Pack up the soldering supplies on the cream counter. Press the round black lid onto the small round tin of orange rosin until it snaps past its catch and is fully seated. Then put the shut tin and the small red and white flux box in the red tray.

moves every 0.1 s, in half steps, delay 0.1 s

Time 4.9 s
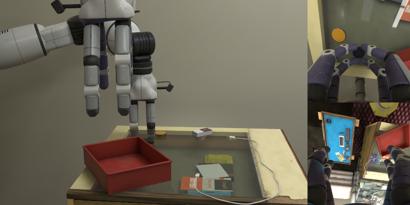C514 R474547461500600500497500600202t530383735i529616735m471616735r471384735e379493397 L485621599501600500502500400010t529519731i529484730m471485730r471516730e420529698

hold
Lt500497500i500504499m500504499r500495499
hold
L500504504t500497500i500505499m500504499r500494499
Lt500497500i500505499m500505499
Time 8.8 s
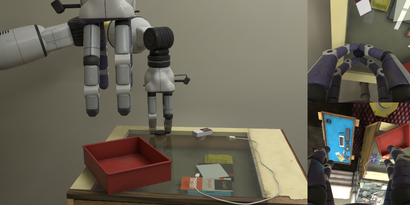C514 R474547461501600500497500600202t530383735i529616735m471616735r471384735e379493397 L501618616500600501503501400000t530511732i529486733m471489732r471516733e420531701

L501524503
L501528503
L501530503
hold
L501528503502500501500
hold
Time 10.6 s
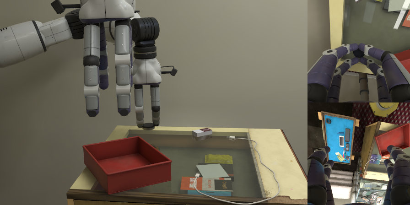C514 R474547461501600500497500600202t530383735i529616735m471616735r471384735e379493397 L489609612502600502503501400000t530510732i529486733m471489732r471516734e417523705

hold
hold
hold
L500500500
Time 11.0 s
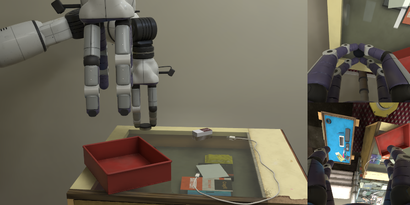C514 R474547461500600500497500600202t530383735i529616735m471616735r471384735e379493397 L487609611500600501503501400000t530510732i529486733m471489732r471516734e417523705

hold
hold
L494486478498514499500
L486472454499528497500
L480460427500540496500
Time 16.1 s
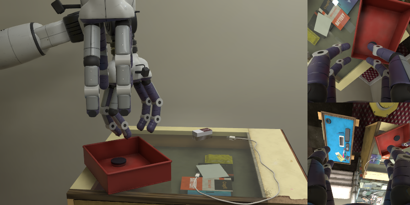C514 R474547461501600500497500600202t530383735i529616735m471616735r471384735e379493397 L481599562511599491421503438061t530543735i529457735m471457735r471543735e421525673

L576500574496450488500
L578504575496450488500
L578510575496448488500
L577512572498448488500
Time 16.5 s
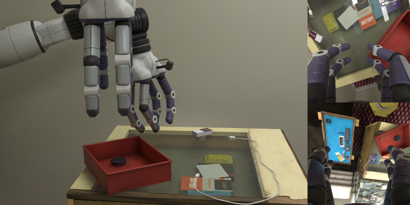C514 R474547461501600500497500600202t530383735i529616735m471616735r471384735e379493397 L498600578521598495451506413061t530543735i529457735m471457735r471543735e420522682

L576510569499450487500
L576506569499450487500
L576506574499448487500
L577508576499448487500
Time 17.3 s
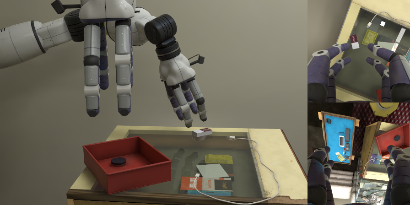C514 R474547461501600500497500600202t530383735i529616735m471616735r471384735e379493397 L531604610532594513528503404061t530543735i529457735m471457735r471543735e421524683

L544508535502472490500
L531506525503482493500
L515502510502492494500
hold
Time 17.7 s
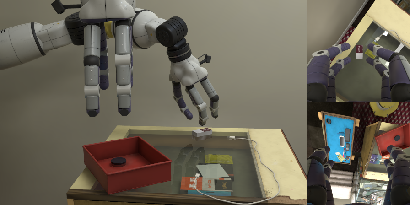C514 R474547461500600500497500600202t530383735i529616735m471616735r471384735e379493398 L540605617533593518546501411061t530543735i529457735m471457735r471543735e422527678

L499500497501500496500
hold
hold
hold
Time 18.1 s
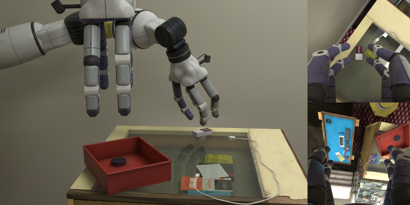C514 R474547461500600500497500600202t530383735i529616735m471616735r471384735e379493397 L540605617534592519546501411061t530543735i529457735m471457735r471543735e422526678

L512520503t500495500i500505500m500505500r500495500
L522540505500502500500
L526552506t500499500i500501500m500501500r500499500
L523548507t500496499i500506499m500506499r500494499
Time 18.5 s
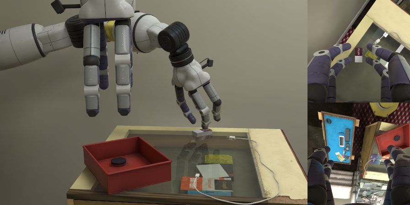C514 R474547461501600500497500600202t530383735i529616735m471616735r471384735e379493397 L543610618534592519546501411053t530539735i529461735m471461735r471539735e423530676

L516534504t500499500i500502500m500501500r500499500
L510520502
L506510500
L502504501
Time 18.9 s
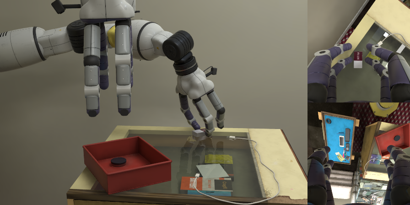C514 R474547461500600500497500600202t530383735i529616735m471616735r471384735e379493397 L546617618534592518545501411049t530538735i529463735m471463734r471537734e424535674

hold
hold
Lt500494500i500505500m500504500r500496500
hold
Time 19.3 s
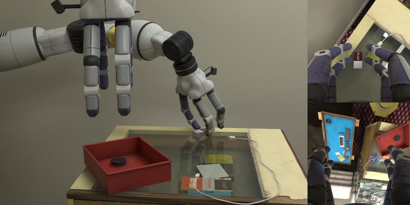C514 R474547461501600500497500600202t530383735i529616735m471616735r471384735e379493397 L546617619534592518545501411049t530538735i529463735m471463734r471537734e424535675

L502504501t500494500i500505500m500505500r500495500
Lt500494500i500505500m500504500r500496500
L500504500t500494500i500505500m500504500r500496500
Lt500494500i500505500m500504500r500496500
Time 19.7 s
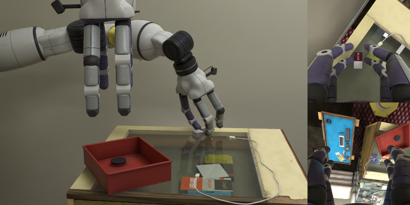C514 R474547461500600500497500600202t530383735i529616735m471616735r471384735e379493397 L547617619534592518545501411033t530528735i529470735m471467734r471533734e424535675

Lt500494500i500505500m500504500r500496500
Lt500494500i500505500m500504500r500496500
Lt500494500i500505500m500504500r500496500
Lt500494500i500505500m500499500r500501500
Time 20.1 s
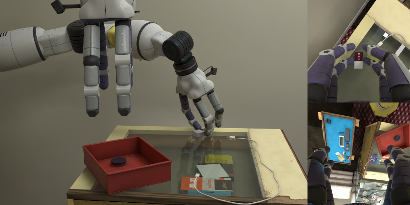C514 R474547461501600500497500600202t530383735i529616735m471616735r471384735e379493397 L546617619534592518545501411019t530520735i529476735m471470734r471529734e424535675

Lt500494500i500505500m500499500r500501500
Lt500494500i500505500
Lt500494500i500505500
Lt500495500i500505500
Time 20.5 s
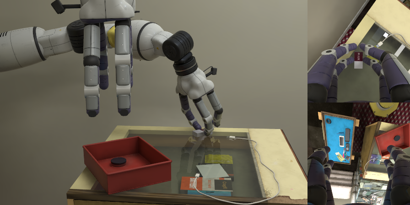C514 R474547461500600500497500600202t530383735i529616735m471616735r471384735e379493397 L546617619534592518545501411005t530513735i529482735m471470734r471529734e424535675

Li500505500
Li500505500
Li500506500
Lt500496498i500503498m500503499r500498499
Lt500493497i500508496m500508498r500492498
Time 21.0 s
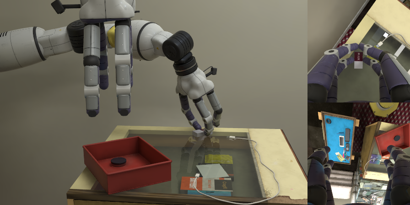C514 R474547461500600500497500600202t530383735i529616735m471616735r471384735e379493397 L546617619534592518545501411000t530509735i529487735m471470734r471529734e424535675

Lt500489495i500513493m500513496r500487496
Lt500488495i500516493m500515495r500485495
Lm500515495
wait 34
L496492499
L491482496
L483470489
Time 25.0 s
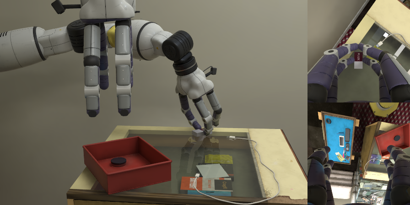C514 R474547461500600500497500600202t530383735i529616735m471616735r471384735e379493397 L546616619535592519545501411000t530507734i529487734m471472734r471527733e424535675

L475464481
L467462469
L463462463
L468470468
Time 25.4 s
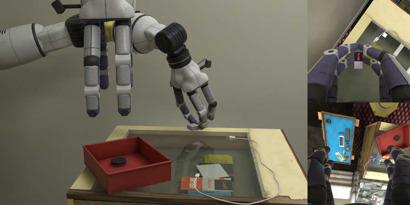C514 R474547461500600500497500600202t530383735i529616735m471616735r471384735e379493397 L540608614536592518545500411000t530507734i529487734m471472734r471527733e423529677

L479480478e494478489
L490492492
hold
hold
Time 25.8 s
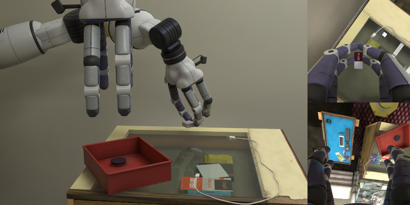C514 R474547461500600500497500600202t530383735i529616735m471616735r471384735e379493397 L536605610535592519545501411000t530507734i529487734m471472734r471527733e421524676

L498500499
hold
hold
hold
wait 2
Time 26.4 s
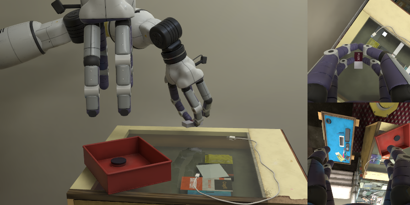C514 R474547461500600500497500600202t530383735i529616735m471616735r471384735e379493397 L536605610535592518545501411000t530507734i529487734m471472734r471527733e421524676

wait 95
L484496476500512500500
L466492452500526500500
L449488430500538500500
L442486420500544500500
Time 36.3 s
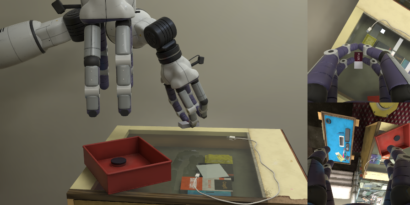C514 R474547461500600500497500600202t530383735i529616735m471616735r471384735e379493397 L531604603537592514534501406000t530507734i529487734m471472734r471527733e421523677

L438486414499548502500
L437484416499548502500
L437482416499548504500
L437482416499546504500
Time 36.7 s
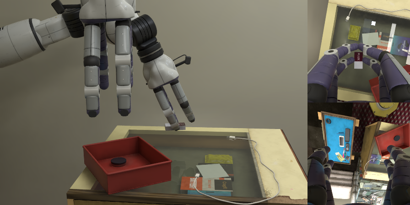C514 R474547461500600500497500600202t530383735i529616735m471616735r471384735e379493397 L518600584541591501499502400000t530507734i529487734m471472734r471527733e419519682

L438486414499548504500
L438490413497548503500
L440494413497548503500
L441498416499550504500
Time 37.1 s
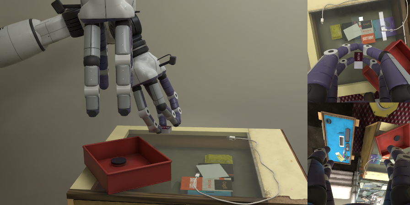C514 R474547461500600500497500600202t530383735i529616735m471616735r471384735e379493398 L504597566538592488464502407000t530507734i529487734m471472734r471527733e419519681

L441502416499550504500
L443504417497548503500
L443502412497548501500
L442500410497548501500
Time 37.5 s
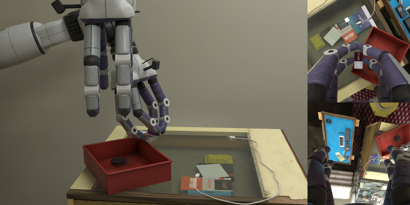C514 R474547461500600500497500600202t530383735i529616735m471616735r471384735e379493398 L492598547530592475433502426000t530507734i529487734m471472734r471527733e421523677

L442506414499548502500
L445514424497546501500
L463548446497532501500
L482578469497514501500
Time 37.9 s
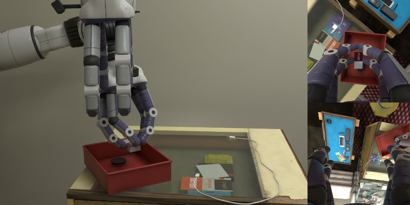C514 R474547461500600500497500600202t530383735i529616735m471616735r471384735e379493398 L479600529520592467412502453000t530507734i529487734m471472734r471527733e423529668

L493582484497506501500
L500562496
L502536501
L502522501
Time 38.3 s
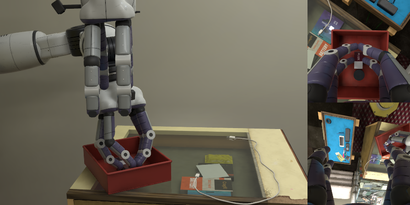C514 R474547461500600500497500600202t530383735i529616735m471616735r471384735e379493398 L478615526517592466410501457000t530507734i529487734m471472734r471527733e424538666

hold
L500504500
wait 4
Lt500490495
Lt500498497i500508495m500510497r500491497
Lt500514500i500491499m500501500r500501500
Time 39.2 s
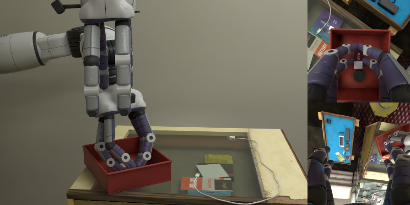C514 R474547461500600500497500600202t530383735i529616735m471616735r471384735e379493397 L478616526518592465410501457000t530508734i529487734m471472733r471527733e425540666

L500504500t500523500i500479500m500494501r500508501
Lt500524501i500477502m500492501r500509501
Lm500491501r500508501
Lr500507502
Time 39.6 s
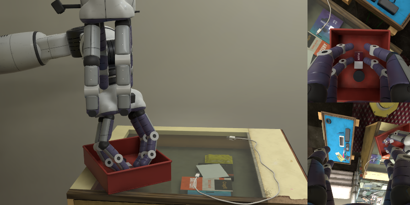C514 R474547461500600500497500600202t530383735i529616735m471616735r471384735e379493397 L478616526518592465410501457040t530533734i529468734m471468734r471533733e425540666

Lm500494501r500506501
Lm500495501r500506502
L501504498
L499502497m500497502
L499492497
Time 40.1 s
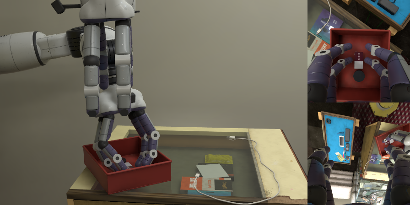C514 R474547461500600500497500600202t530383735i529616735m471616735r471384735e379493397 L478616526517592465410501457045t530535734i529464735m471462734r471536734e425540666

L499476497m500499501
L501450498m500502500r500499500
L501424498t500506500i500495500m500498499r500502499
L497408503t500518500i500483500m500486499r500514499
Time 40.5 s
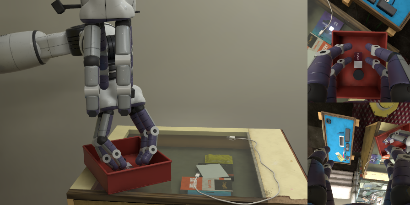C514 R474547461500600500497500600202t530383735i529616735m471616735r471384735e379493397 L478611525518592465410501457045t530535734i529464735m471461736r471539736e424537665

L491404507t500528500i500472500m500474499r500526499e488444504
L480408522t500533500i500465500m500466500r500533500
L469422535t500529500i500469500m500470500r500530500
L459430544
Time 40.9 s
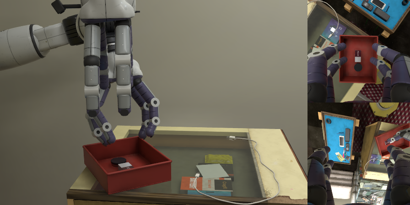C514 R474547461500600500497500600202t530383735i529616735m471616735r471384735e379493397 L476591527518592465410501457104t530566735i529436735m471436735r471564735e422526667

L456434545m500492499
L464452535
L477468525
L490488513
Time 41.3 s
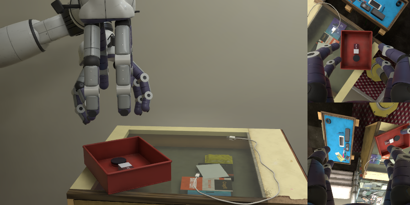C514 R474547461501600500497500600202t530383735i529616735m471616735r471384735e379493397 L467577536519591465410502456140t530583734i529418735m471418735r471582735e419518678

hold
L500502500
hold
hold
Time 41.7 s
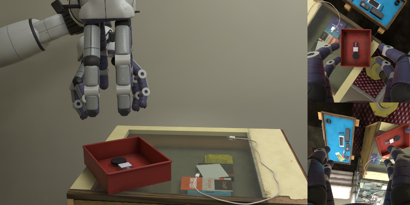C514 R474547461500600500497500600202t530383735i529616735m471616735r471384735e379493397 L466575538518592465410501457140t530583734i529418735m471418734r471582735e419517679

hold
hold
hold
hold
